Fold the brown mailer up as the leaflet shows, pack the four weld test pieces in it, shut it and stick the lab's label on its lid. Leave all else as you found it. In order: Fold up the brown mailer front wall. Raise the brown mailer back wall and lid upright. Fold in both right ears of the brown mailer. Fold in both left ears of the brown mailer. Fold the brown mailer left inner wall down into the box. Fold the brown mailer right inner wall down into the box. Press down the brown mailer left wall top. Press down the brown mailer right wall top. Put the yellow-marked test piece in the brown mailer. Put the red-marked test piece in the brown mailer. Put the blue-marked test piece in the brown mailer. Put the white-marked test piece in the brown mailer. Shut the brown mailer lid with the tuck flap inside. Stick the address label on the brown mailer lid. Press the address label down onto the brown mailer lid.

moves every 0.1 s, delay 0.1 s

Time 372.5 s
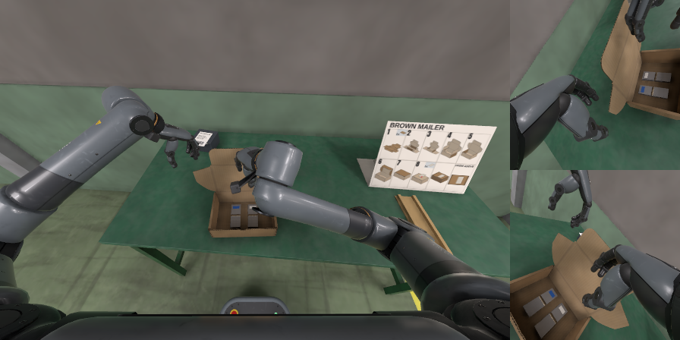C549 R494601332494599516464483592048t517514623i526579625m506579624r487540567e582602283 L443602350490598483439480423056t516490624i527417625m506417624r484417621e385577270 E500549

R496482509503514501500 L509501512496497502500
R496481512503513500500 L509501512497497502500
R496481512504513500500 L510502512497496502500
R497481511504514501500 L510502512497496502500
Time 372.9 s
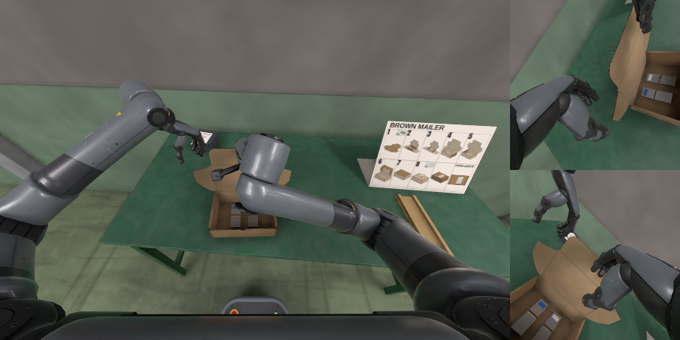C549 R493593336496598521484479596048t517514623i526579625m506579624r487540567e573600290 L447603355488597477444474421056t516490624i527417625m506417624r484417621e390577278 E500549

R497482511504513501500 L510502511497496502500
R498489513503508500500 L509501511497497502500
R499496516e498492507 L508501510497497502500
R500500518 L506500506
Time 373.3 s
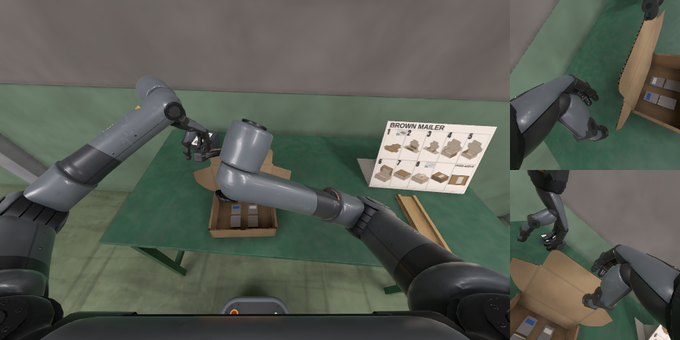C549 R492587341499597526499474597048t517514623i526579625m506579624r487540567e568596294 L451604360486595471449468420056t516490624i527417625m506417624r484417621e396576285 E500549

R501500517
R500500510
hold
hold
